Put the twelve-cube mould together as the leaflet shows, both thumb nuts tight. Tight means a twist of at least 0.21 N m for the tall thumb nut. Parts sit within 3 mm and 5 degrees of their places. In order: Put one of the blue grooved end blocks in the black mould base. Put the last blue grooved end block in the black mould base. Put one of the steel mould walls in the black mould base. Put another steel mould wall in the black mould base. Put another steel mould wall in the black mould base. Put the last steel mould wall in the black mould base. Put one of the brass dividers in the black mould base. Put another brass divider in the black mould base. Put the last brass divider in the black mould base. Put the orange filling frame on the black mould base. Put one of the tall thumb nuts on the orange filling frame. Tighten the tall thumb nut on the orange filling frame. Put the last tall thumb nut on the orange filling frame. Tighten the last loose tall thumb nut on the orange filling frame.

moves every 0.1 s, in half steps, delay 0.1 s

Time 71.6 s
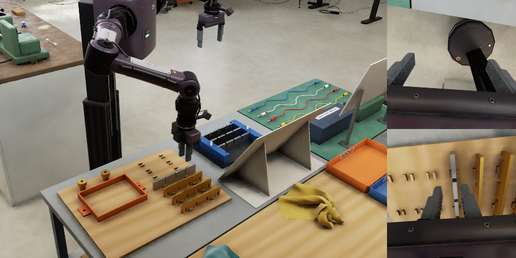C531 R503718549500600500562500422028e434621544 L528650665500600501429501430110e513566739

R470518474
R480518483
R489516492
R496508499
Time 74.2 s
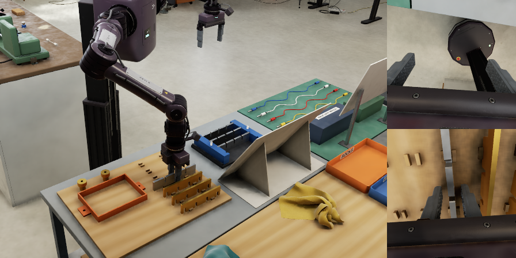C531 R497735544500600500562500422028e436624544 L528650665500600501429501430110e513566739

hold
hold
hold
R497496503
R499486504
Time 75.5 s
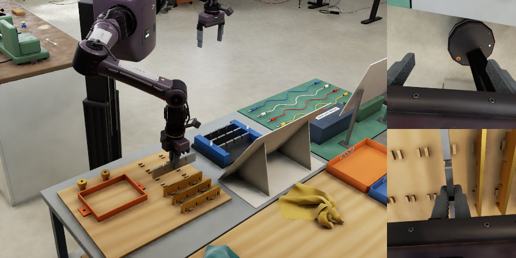C531 R497722543500600500562500422008e429622544 L528650665500600501429501430110e513566739

hold
R503484508
R513472515
R533472529
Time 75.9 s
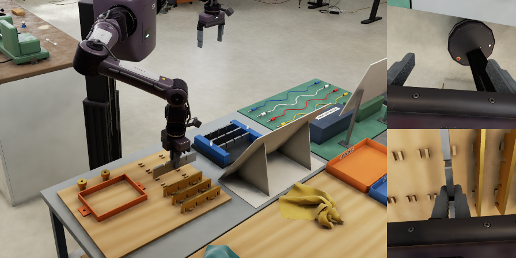C531 R498720545500600500562500422008e430621544 L528650665500600501429501430110e513566739

R552478544
R569486558501498499500
R582492565e588488510
R583494567e599490518
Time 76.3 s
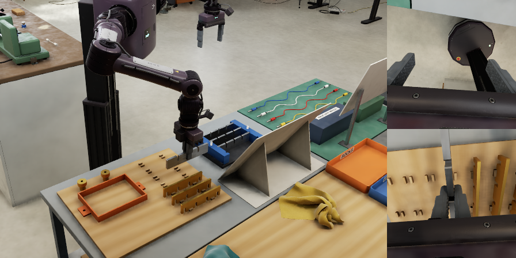C531 R511717554501600501563500422008e440620544 L528650665500600501429501430110e513566739

R582494565500498497500e594492524
R580496567
R580496564501498499500
R584496565503498497500
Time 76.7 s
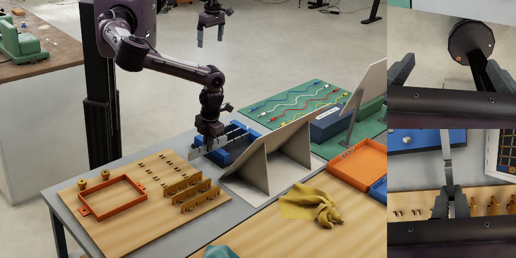C531 R532718570501600501564500423008e465619551 L528650665500600501429501430110e513566739

R586496567
R583494567
R580492564500498497500
R572494556
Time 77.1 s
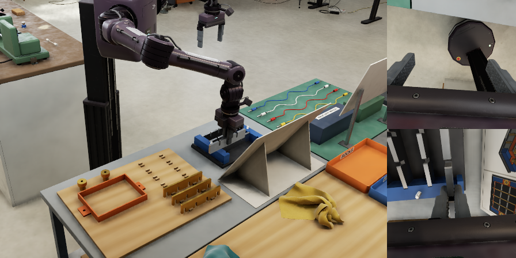C531 R551718583502600502565500424008e483620562 L528650665500600501429501430110e513566739

R562498549
R547506540
R534512531
R519514518
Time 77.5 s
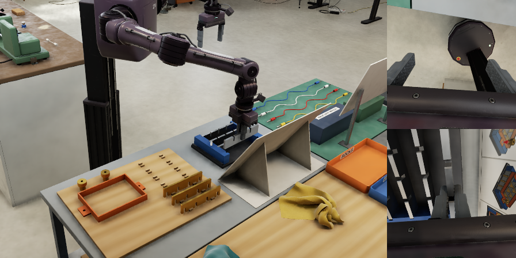C531 R563720592503600502565500424008e493623573 L528650665500600501429501430110e513566739

R507512510
R501506504
hold
hold
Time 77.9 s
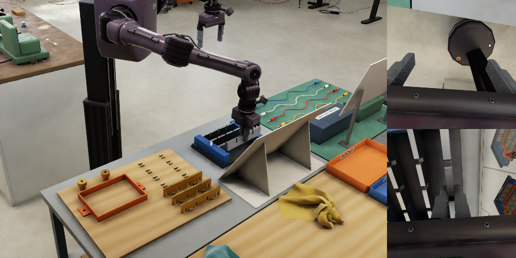C531 R564722593503600502565500424008e495625575 L528650665500600501429501430110e513566739

hold
hold
hold
R494494500
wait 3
